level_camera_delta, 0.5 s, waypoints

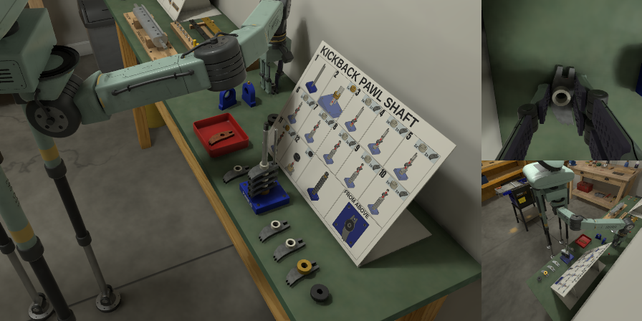R 94 742 1173, 0 100 0, -88 0 -47, 27. Base. Camera 761, 0 67 74, 100 0 0

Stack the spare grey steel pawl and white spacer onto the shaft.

R497400484500495500498 B500500500
